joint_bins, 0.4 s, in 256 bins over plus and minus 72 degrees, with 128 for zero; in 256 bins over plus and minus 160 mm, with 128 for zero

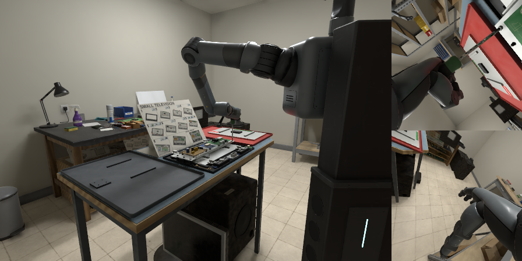R joints 80 120 -103 114 109 -29 -12, 469 -515 183, 0 0 -100, 98 21 0, 96, tips 17 -26 116, 31 121 114, 6 122 115, -20 122 111. L joints 89 83 -131 104 -81 -36 87, 609 262 174, 97 16 -16, -14 98 17, 0, tips 23 -36 94, 25 -43 67, 6 -39 65, -13 -36 59. Torso joints 728. Base. Camera -684 453 370, 98 2 -22, 1 -100 -1

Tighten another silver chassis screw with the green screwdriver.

128 129 129 128 128 127 128 255 128 128 128 128 128 128 128 128 128 128 128 128 131 127 133 118 74 127 174 0 128 128 128 128 128 128 128 128 128 128 128 128 125 128 128 128
